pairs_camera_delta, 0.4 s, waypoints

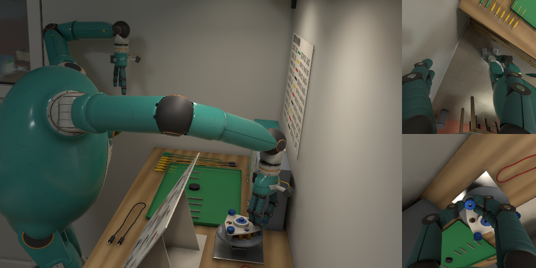R 172 242 1198, -7 95 31, -70 18 -69, 14, tips 0 -16 146, 12 15 147, -12 15 147. L -336 -196 1788, -7 95 31, 34 32 -89, 126, tips 0 75 145, 12 -74 147, -12 -74 147. Base. Camera 691, 7 -95 -31

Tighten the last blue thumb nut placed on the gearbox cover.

R: position x=+2 y=+1 z=-2 rotation rx=-3.1 ry=+44.1 rz=+14.4 grip=-14 thumb thumb_x=+0 thumb_y=+11 thumb_z=-5 index index_x=+0 index_y=-9 index_z=-4 middle middle_x=+0 middle_y=-9 middle_z=-4 | L: position x=+0 y=+0 z=-1 rotation rx=-0.3 ry=-0.1 rz=+0.2 | base forward=+0 left=+0 turn_left=+0.0
